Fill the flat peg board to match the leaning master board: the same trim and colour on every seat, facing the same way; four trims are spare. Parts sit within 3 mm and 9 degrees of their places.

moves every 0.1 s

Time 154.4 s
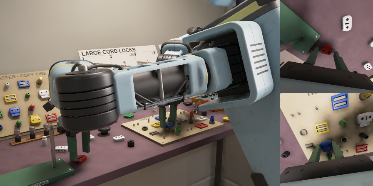C514 R525598501500600499580500560036e562527568 L459601447500600500540500592050e480537373

R501507500 L500512501
R501507500 L499507501
R500506501 L500504500
R500504501 L501502500
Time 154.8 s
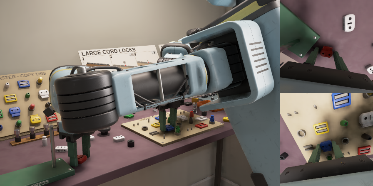C514 R525600501500600499580501560036e562528568 L459604447500600500540500592050e480538373

R500503500
hold
hold
R500501500500499500514 L500500500500500500479
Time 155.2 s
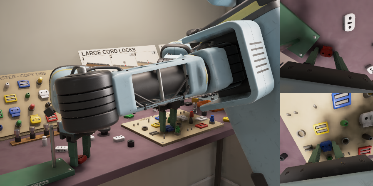C514 R525601501500600499580500560036e562529568 L459604447500600500540500592050e480538373

R500501500500499500510
hold
R500500500
hold
L500500500500500500491
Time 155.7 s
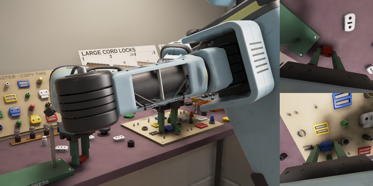C514 R525601501501600499579500561046e561529568 L459604447500600500540500592037e480538373

R500495500 L500495500
R499488500 L500486500
R500480501 L501475501
R502473503e505482504 L502465502
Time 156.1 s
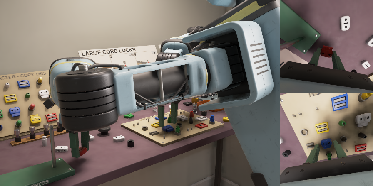C514 R526595502500600499579500561046e562526568 L459596447500600500540500592037e480537373

R505472506e507482506 L504464506
R509478509e509486508 L506473511
R509486509 L506485511
L503494506
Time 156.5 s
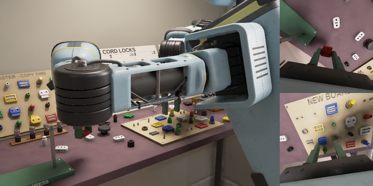C514 R529586505500600499579500561046e566520572 L462585451500600500540500592037e478535375

hold
L500500500
R500500500
R504500504500502500506 L502500504500501500500
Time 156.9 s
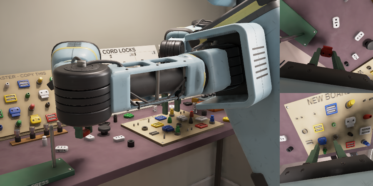C514 R529586505501600499579500561049e566520572 L462585451500600500540500592037e478536376

R509500510500506500500 L506501511500503500500
R516500519500510500500 L511500520500506500500
R524500528500513500500 L516500529500508500500
R529501535500514500500 L520500536500509500500e483502535
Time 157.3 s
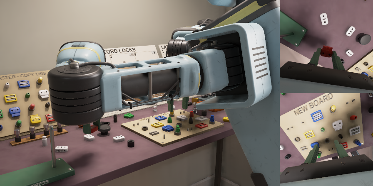C514 R537586515500600499588500547052e574519580 L467586461500600500549500587037e474537383

R532501538500514500500e542497531 L523500541500509500500
R535500539500514499500e547496529 L525499542500509500500
R536499539500514499500e552496527 L526500542500509500500
R537499539500514499500 L527501542500509500500
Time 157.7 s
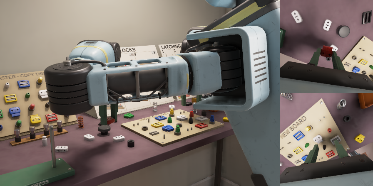C514 R552586532500600499596500527052e594518593 L478586480500600500561500579037e466539402

R537498539501514500500 L527500543501509500500
R537500539501514500500 L526500544501509500500
R535500540500515499500 L526500542500510500500e500502551
R534499540500514499500 L526501541500510500500e503499549
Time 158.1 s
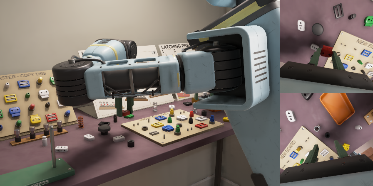C514 R568586550500600499600500505052e622520601 L490585499500600500572500570037e464541425

R534498538501514500500 L526505541501509500500e506501548
R535499537501514500500 L522510535501508500500
R535500538500514499500 L515516524501507500500
R535501538500514499500 L508518513500504500500
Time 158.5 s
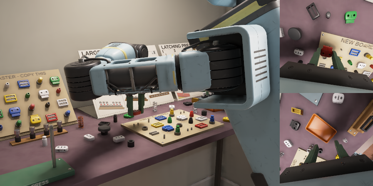C514 R583586567500600499599500483052e651525598 L498591513500600500579500561037e466543441

R533500537501515500500 L502515504
R533499538501515500500 L499509500
R534500539500514499500 L499506499
R535500540500514499500 L499504500
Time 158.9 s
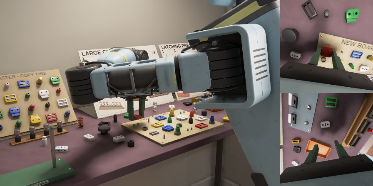C514 R598586585500600499592500462052e673531589 L498595513500600500579500561037e467546442

R537500540501514500500
R537501539501514500500
R534503538501515499500e520510481
R528507533501513499500e513509486
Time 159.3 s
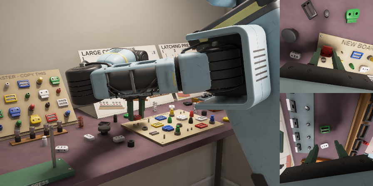C514 R614587602500600500582500442052e686536579 L498595513500600500579500561037e467546442

R520511524500509500500e508506491
R511512514500506500500
R505509505
R500504501
